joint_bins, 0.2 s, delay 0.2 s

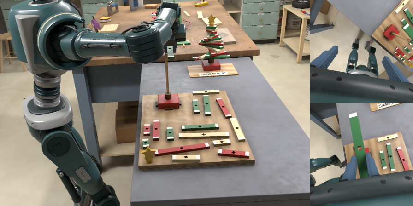R joints 107 65 -99 119 -73 58 -13, 439 -167 284, 24 52 -82, 90 -44 -1, 23. L joints 113 30 -75 95 -66 113 -107, 402 111 431, 0 0 -100, 0 -100 0, 110. Torso joints 466. Base. Camera -139 -1273 708, 36 81 -47, 90 -44 -7

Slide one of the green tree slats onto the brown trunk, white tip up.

124 129 126 131 122 123 130 30 128 128 128 128 128 128 128 255 128 128 128 128
